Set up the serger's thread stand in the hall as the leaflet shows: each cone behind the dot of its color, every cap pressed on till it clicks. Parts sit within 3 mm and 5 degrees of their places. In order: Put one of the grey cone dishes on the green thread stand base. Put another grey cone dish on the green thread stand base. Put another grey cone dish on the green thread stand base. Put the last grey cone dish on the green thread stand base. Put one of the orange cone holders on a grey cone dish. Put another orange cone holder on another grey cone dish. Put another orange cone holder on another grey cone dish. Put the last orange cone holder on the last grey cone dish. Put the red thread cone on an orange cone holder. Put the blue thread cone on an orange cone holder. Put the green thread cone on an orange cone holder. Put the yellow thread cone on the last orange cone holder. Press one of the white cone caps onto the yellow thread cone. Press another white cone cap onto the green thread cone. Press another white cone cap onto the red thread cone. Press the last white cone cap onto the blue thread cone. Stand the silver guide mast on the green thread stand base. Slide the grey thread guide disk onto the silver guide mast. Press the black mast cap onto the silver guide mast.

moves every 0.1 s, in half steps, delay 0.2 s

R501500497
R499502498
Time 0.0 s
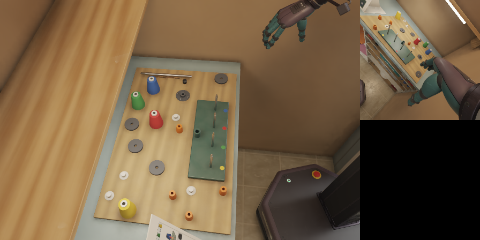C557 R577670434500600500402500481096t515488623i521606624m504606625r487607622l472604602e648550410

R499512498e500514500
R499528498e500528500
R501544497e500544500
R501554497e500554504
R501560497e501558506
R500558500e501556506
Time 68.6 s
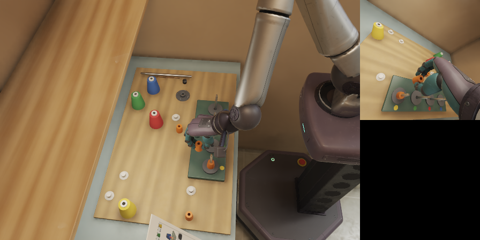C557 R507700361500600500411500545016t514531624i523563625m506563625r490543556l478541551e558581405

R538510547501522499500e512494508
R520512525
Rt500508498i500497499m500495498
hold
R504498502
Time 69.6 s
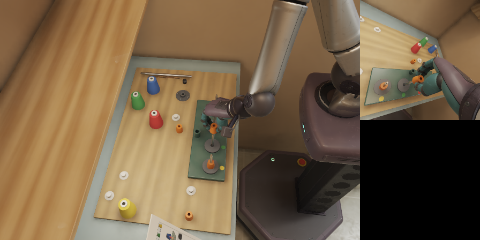C557 R516701372500600500420500561016t514531624i524563625m506563625r490543556l478541551e562580407

R504524499
R503524500
R501526501
R503538500
R503554500
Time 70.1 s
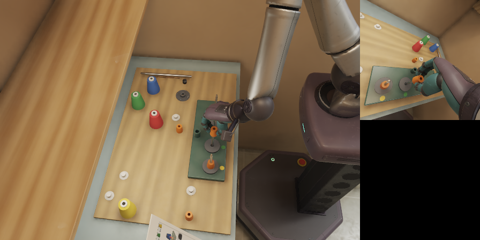C557 R517707372500600500420500561016t514531624i524563625m506563625r490543556l478541551e556584407

R503568500
R503570500t501510498i499496499e436568507
R503562503t502511497i499495499m500494498
R503548503t501509498
R503530500t501508498i499496499m500495498
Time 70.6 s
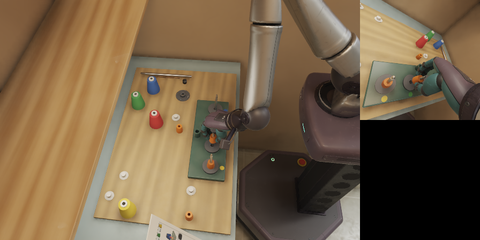C557 R517721372500600500420500561016t514531624i524563625m506563625r490543556l478541551e543597408

R503512500t500508498
hold
hold
Rt500506498i499497499m500497499
R501492501t500502500i500499500m500499500
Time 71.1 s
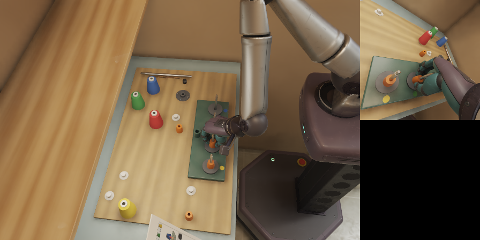C557 R517724372500600500420500561016t514531624i523563625m506563625r490543556l478541551e540601408

R501468501t500499500i500501500m500501500
R501440501t500497500i500503500m500503500
R501410501t500495500i500505500m500505500
R497396506t500494500i500506500m500506500r500498503l500499504e596406501
R484408512500498500500r500497504l500499503
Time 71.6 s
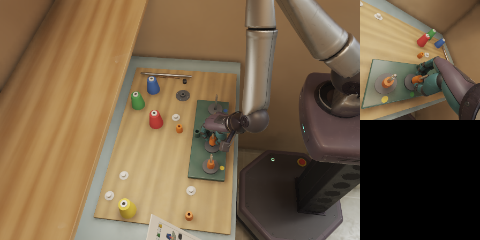C557 R517715372500600500420500561023t514528624i523566625m506566625r490543556l478541551e548592407

R469438523499494499500t501498500r500498506l501498506
R448484535499490499500l501500503
R432520547500488500500l500500503
R420550555500486500500r500500502l500500502
R417566557499486501500r500500502e454566550
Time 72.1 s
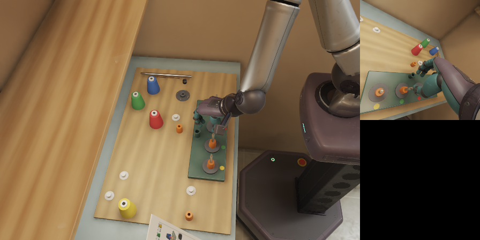C557 R508705378500600500418500557032t515523624i523570625m506570625r490540563l478540557e559583410

R418572559499486501500r500500502e453574552
R426572555500488503500r500500502l501500501e456574546
R440560544501490501500e465562532
R456546532501492501500
R475526517
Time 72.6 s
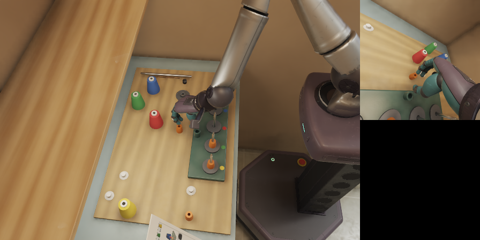C557 R489721391501600500412501547032t515523624i523570625m506570625r490540566l479540559e550598420

hold
hold
hold
hold
hold
R501514499
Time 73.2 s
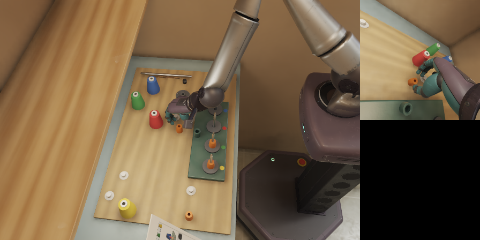C557 R487723392500600500411500546032t515523624i523570625m506570625r490540566l479540559e548601422

R501530499
R501538499
R500536500
R501522501
R503510500
hold
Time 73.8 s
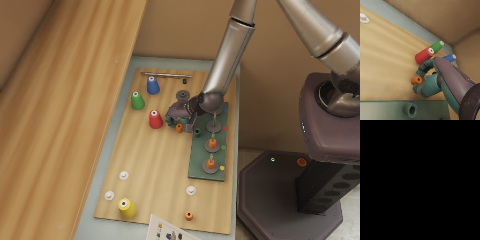C557 R487730392500600500411500546032t515523624i523570625m506570625r490540566l479540559e544607423

Rt500506500i500494500m500494500
Rt500512500i500488500m500488500
Rt500504500i500496500m500497500
Rt500505499i500498499m500498499r500500499
Rt501510497i499497499m500497498r500500497l500500497
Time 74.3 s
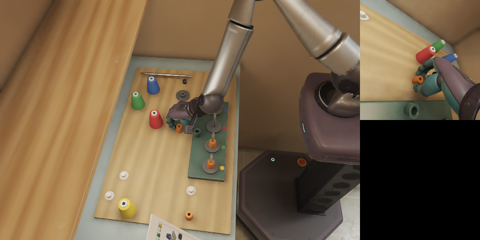C557 R487731392500600500411500546018t515530625i524563626m506563626r490540566l479540559e544607423

Rt501514496i499494498m500494497
Rt501512496r500500497
Rt501512497i499492498m500493498r500500497l501500498
Ri499493498m500493498l501501498
Rr500500497l500501498
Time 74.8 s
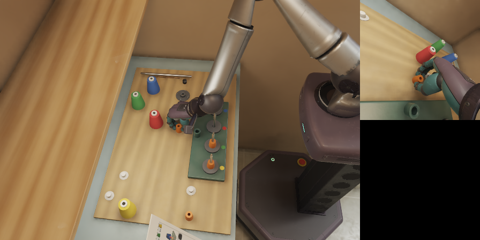C557 R487731392500600500411500546016t515532624i524563625m506563625r490540562l479540556e544607423

Rl500500498
R501488499t502513496r500501497l500500498
R501476499
R501468499r500501498l500501498
R501470501
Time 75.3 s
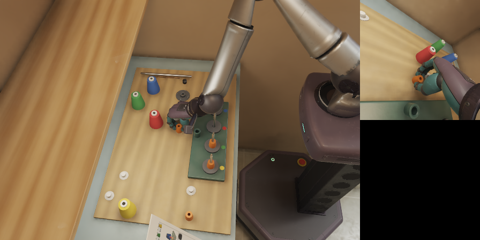C557 R487729392500600500411500546016t515532624i524563625m506563625r490541558l479540553e545606422

hold
R501492501r499501499l500501499
hold
hold
R523476501499506501500e517482504
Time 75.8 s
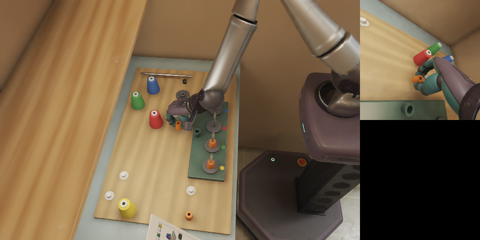C557 R487725392500600500411500546016t515532624i524563625m506563625r490542556l478542551e547602421

R544454500499514501500e533460500
R568428500500520500500e553432489
R582416501500524500500
R592410500500528500500
R598414500500530500500
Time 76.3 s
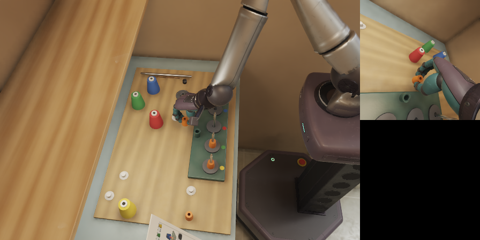C557 R499712392499600500418500557016t515532624i524563625m506563625r490542556l478542551e555592420

R595426500501530499500
R585444501500526497500
R568472500500520497500e545466478
R550496501499514499500
R528506501499508499500
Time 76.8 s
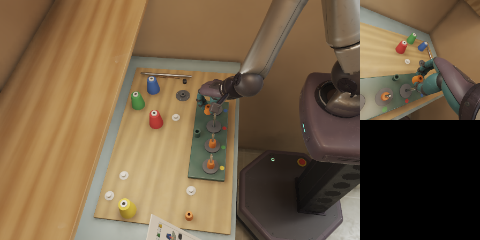C557 R517700392499600500431500572016t515532624i524563625m506563625r490542556l478542551e572576411

hold
hold
R503500500
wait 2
R503508500
R503516500
R503524500
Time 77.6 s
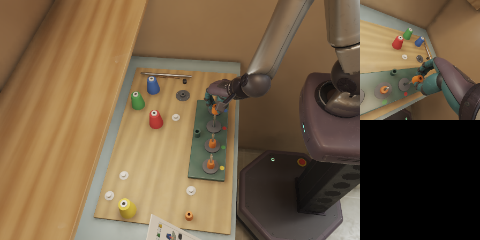C557 R519701392500600499433500574016t515532624i524563625m506563625r490542556l478542551e572576411

R501524501
R503524500
R501526501
R503540500
R503556500
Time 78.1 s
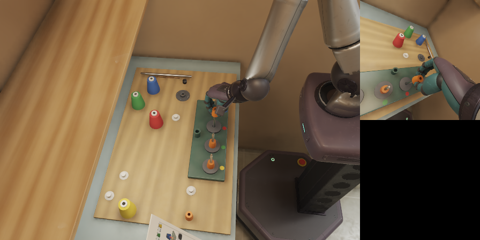C557 R520706392500600499433501574016t515532624i524563625m506563625r490542556l478542551e565580414

R503568500
R503570500e431572523
R503562500e443566517
R503548500e458554514
R503528500
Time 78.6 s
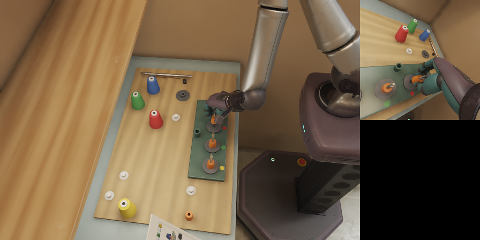C557 R519719392500600499433501574016t515532624i524563625m506563625r490542556l478542551e551594418

R503512500
hold
hold
R503498500t501509497i499495499m500495498r500501500
R503492500t500503499i500498499m500498499
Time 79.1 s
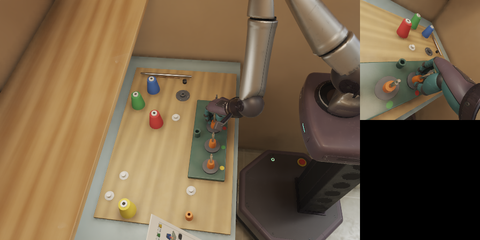C557 R520724392500600499433500574016t515532624i524563625m506563625r490542556l478542551e548598419

R503468500t500499500i500501500m500501500r500499500
R501438499t500497500i500503500m500503500r500499500
R501406499t500495500i500505500m500505500
R499388493500498500500t500493500i500507500m500506500r500500503l500498504e605396463
R495390480500490500500i500503500r500499504l500499503e608406458
R492406464500482500500m500502500r500499507l501498505e592426456
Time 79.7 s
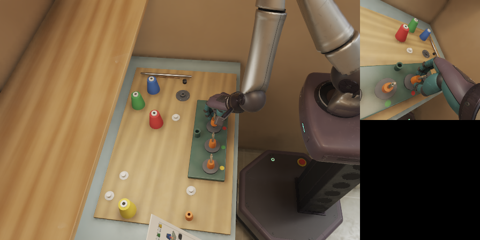C557 R519713391500600499433500574025t515528624i524568625m506567625r490541556l478542551e561583414

R484438444500472500500l500500503e554458464
R479466427500464500500r500500504l500500503e512484478
R475492417500458500500l500500502
R474506413500456500500r500500502
R475516411500454500500
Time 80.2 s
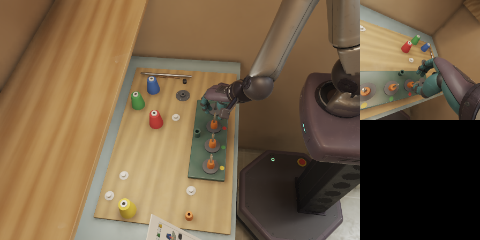C557 R516697380500600500420500560032t515523624i524570625m506570625r490540564l478540557e571574407

R474516410500454500500l501500501
R477518410499454501500
R474520410499456501500e442538496
R475526411499456501500l500499501e438544495
R474530410500456500500e434548490
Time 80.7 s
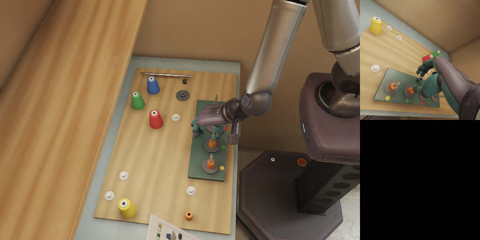C557 R509701358500600500403500525032t515523624i524570625m506570625r490540566l479540559e559581405

R475536411500454500500
R477540410499454501500
R475544411499454501500
R475544411499456501500
R475546411499456501500e443560471
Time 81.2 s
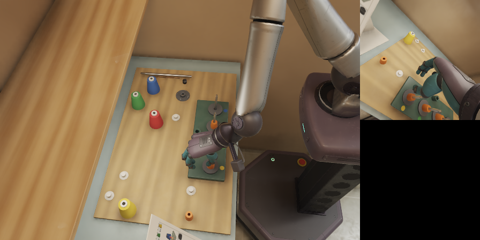C557 R504708339500600500400500493032t515523624i524570625m506570625r490540566l478539559e544592401

R475546411499456501500e447562469
R477546416499456501500e452560465
R478542420499458501500e459552461
R483534434499466501500e469542466
R486524453500476500500e478530474
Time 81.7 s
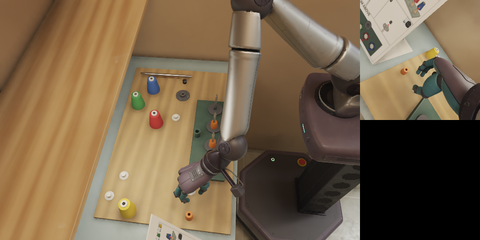C557 R497719319500600500409500459032t515523624i524570625m506570625r490540566l478539559e533605393

R493512474500486500500e489518485
Re495508494
hold
hold
hold
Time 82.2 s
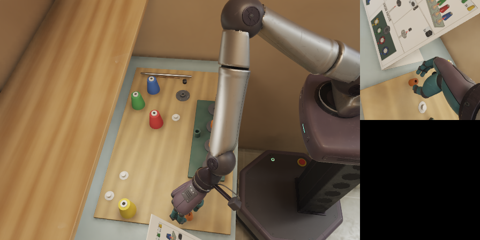C557 R495724311500600501416500446032t515523624i524570625m506570625r490540566l478539559e530609389

R501514501499502501500
R501528504
R501538504
R501534504
R504522502
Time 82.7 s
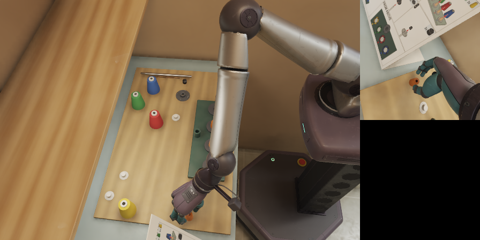C557 R495727311500600500415500447032t515523624i524570625m506570625r490540566l478539559e528613390

hold
R503500500
Rt500505500i500495500m500494500
R501498501t500511500i500489500m500488500
Rt500511500i500490500
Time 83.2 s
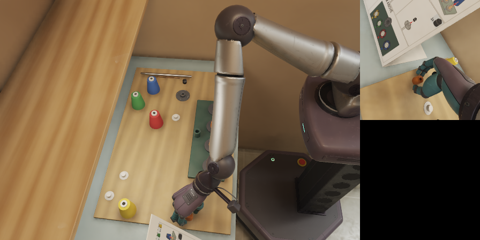C557 R495731311500600500415500447031t515523624i524570625m506570625r490540566l478539559e527616390

Rt500504499i499498499m500498499
Rt500507498i499499499m500498498r500500498l500501498
Rt501511496i499497498m500496497r500500497l501500497
Rr500500497l501501497
Rt501511497i499494499m500493498r500500497l501501498
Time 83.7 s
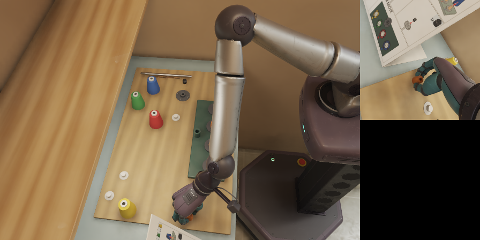C557 R495731311500600500415500447017t515531624i524563625m506563625r490540564l479540558e527616390

Rr500500497l501500498
Rt501511497i499493498r500500497l500500498
R501496501t501512497i499494498m499493497r500500497l500500498
R501488501r500501497l500500498
R501476501t501513496l500501498
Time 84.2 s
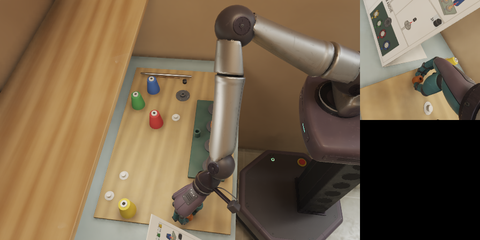C557 R495731311500600500415500447016t515531624i524562625m506562625r490540560l479540554e527616390

R503470500r500501498l500501498
R503470500
R501480501
Rr499501499l500501499
R503496503
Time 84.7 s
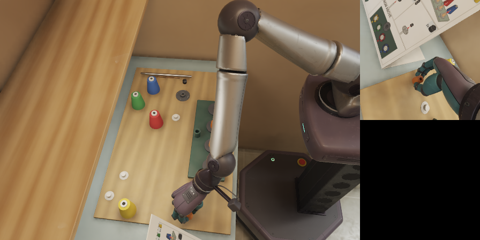C557 R495725311499600500415499447016t515531624i524562625m506562625r490541557l478541551e529611389

hold
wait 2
R508484523500508500500
R513466550500518500500e521472538
R522446580500530500500
R527436597500538500500
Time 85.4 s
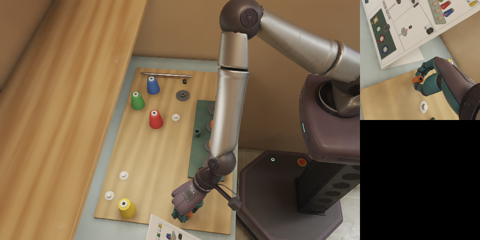C557 R495724313500600500414500449016t515531624i524562625m506562625r490542556l478542551e531608392

R530432606500542500500
R531434610500544500500e573426550
R531442613500544500500e576432547
R532450615500546500500e578438540
R531460616500546500500e576442533
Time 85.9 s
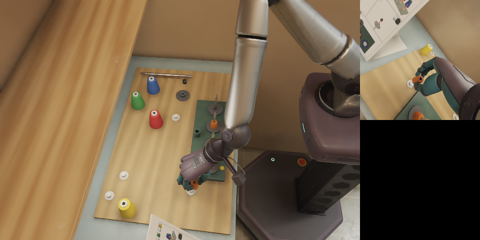C557 R502709338499600499402499480016t515531624i524562625m506562625r490542556l478542551e545592404

R532468615501546499500t500512496r500501500e574450527
R532476615501546499500
R531480613501544499500
R531482613500544500500
R532482615500546500500e569464513
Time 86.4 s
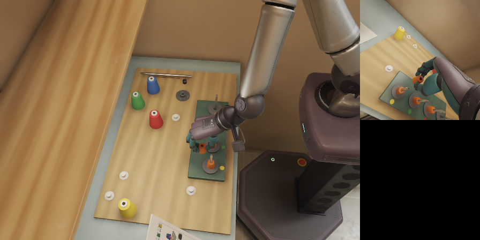C557 R509702363499600500401499516016t515531624i524562625m506562625r490543556l478542551e562581410

R532482615500546500500e568468508
R532482615501546499500e566470501
R531482613501544499500e565470494
R531482613501544499500e558474493
R531492610500544500500e542484502
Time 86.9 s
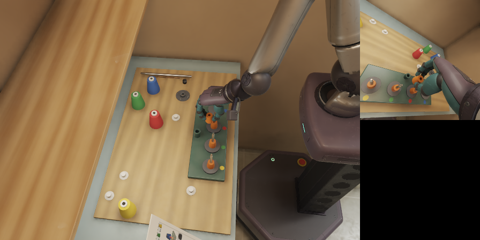C557 R515698387499600500411500546016t515531624i524562625m506562625r490543556l478542551e578573412

R528506605500542500500e523498514
R523518584500534500500e503510524
R517524560503524500500e492518529
R511518533e489514521
hold
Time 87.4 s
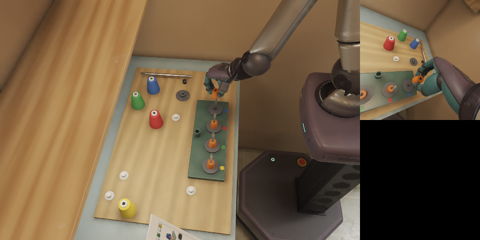C557 R521699409500600499430500571016t515531624i524562625m506562625r490543556l478542551e583573415

R503500503500502500500
hold
hold
R500508497
R500516494
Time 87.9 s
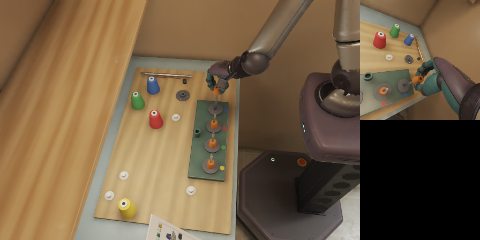C557 R522700412500600500433500574016t515531624i524562625m506562625r490543556l478542551e583574416

R502522496
R501522499
R503524500
R503526500
R503540500
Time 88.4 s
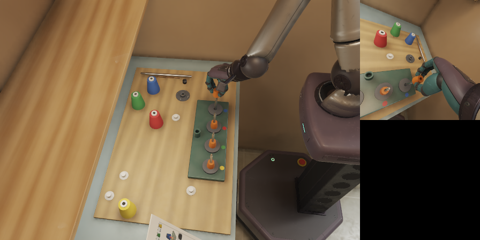C557 R521705411500600500433500574016t515531624i524562625m506562625r490543556l478542551e578578420

R501556499
R503568500e441572554
R501570499e443578553
R503562500
R503550500
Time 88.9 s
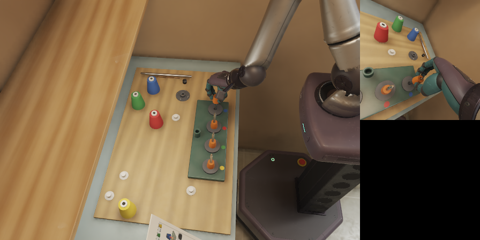C557 R522717411500600500433500574016t515531624i524562625m506562625r490543556l478542551e567590430

R503530500
hold
hold
hold
R501496499t501509498i499496499m500495498
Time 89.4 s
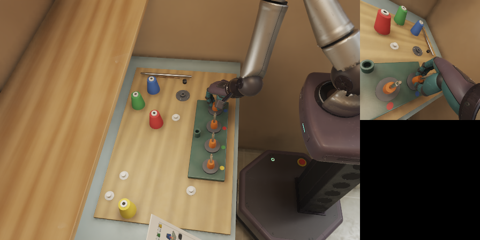C557 R522724411500600500433500574016t515531624i524562625m506562625r490543556l478542551e562597433

R500492500t500503499i500498499m500498499
R501470499t500499500i500501500m500501500
R500444500t500497500i500503500m500503500
R493416498t500496500i500505500m500505500e561416452
R482406495500498500500t500494500i500507500m500507500r500499502l500498503
R461420490500496500500r500498506l500499503
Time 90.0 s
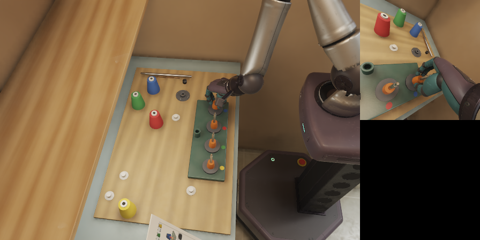C557 R521716411499600500433499574022t514528624i524565625m506566625r490543556l478542551e568588428

R438446486500494500500t501498500m501502500r500498506l501498506
R412482481500492500500r500500502l501500504
R393506479500490500500t501494500i500506500m500506500r500500502l500500503e442538507
R383520477500488500500t500493500i500507500m500507500r500500502l500500502e427554515
R381524477500488500500e425560510
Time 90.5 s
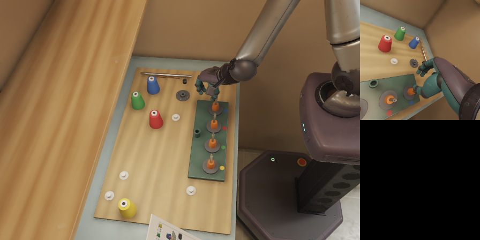C557 R506706408500600500429499571034t515523624i524572625m506572625r490541562l478540557e569582421

R381522477500490500500r500500502e426558503
R382522475499490501500r500500502l501500501
R383518477499490501500
R389516477500490503500l500499501
R410510482501492501500
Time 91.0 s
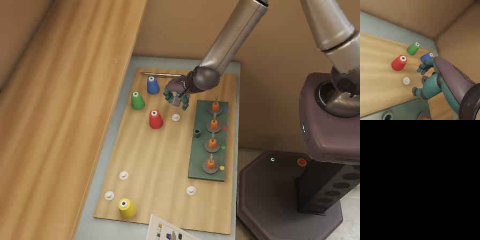C557 R481711403500600500424500565045t515517624i524577625m506577625r490541565l479540559e552596421

R435508486501494501500
R466502493
Rl501500500
hold
hold
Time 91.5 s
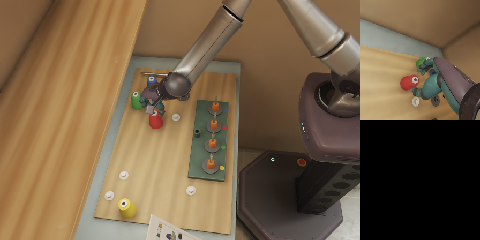C557 R465713400500600500421500561045t515517624i524577625m506577625r490541566l478539560e545602419

hold
R503512500499498501500
R503526500
R504536502
R503536500
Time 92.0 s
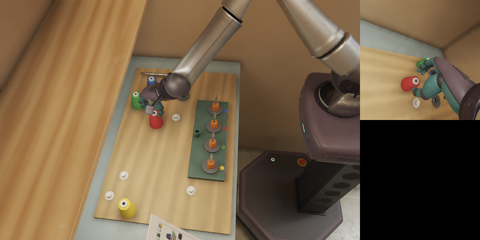C557 R465715400500600500421500561045t515517624i524577625m506577625r490541566l479539560e545603419

R501532501e486526505
R503528500e487526507
R503518500
hold
hold
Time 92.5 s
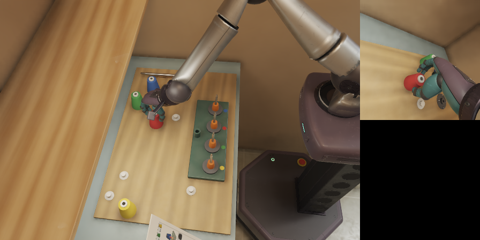C557 R465722400500600500420500561045t515517624i524577625m506577625r490541566l479539560e542608420

Rt500505501i500495500m500494500
Rt500501500i500499500m500499499
Rt501507499i500497500m500497499r500500499l500500499
Rt500504500i500496500m500495500r500500501l500500499
Rm500496500l500500501
Rt500500501i500499500m500501500r500500501l500500501
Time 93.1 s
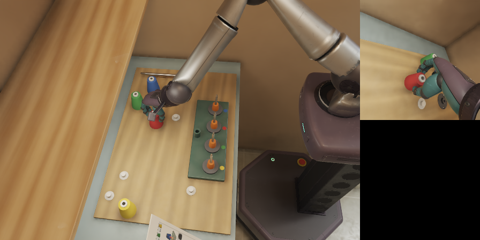C557 R465722400500600500420500561038t515521624i524574625m506574625r490541565l479539559e542609420

Rt501508498i500498499m500499499r500500499l500500499
Rt501515497i499495499m500496499r500500497l501500497
Rt501516496i499493499m500493498
Ri499492499r500500497l501501497
Rt501515496i499490498m500491498r500500497
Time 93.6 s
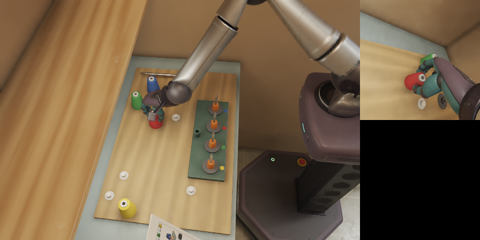C557 R465722400500600500420500561034t515523624i524573625m506573625r490540564l479539558e542609420

Rr500500497l500500498
R501496501r500500497l500500498
R501486501
R501476501m500493498r500501497l500501498
R501470499
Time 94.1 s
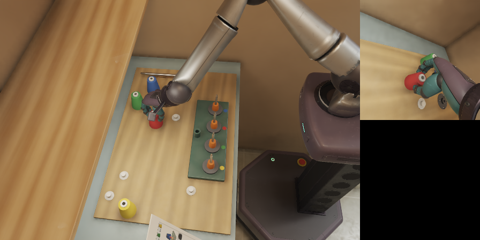C557 R465722400500600500420500561034t515523624i524572625m506572625r490540560l479540554e542608420

R501470499
Rt501516497r500501498l500501498
R501490501
hold
Rt502516496r499501499
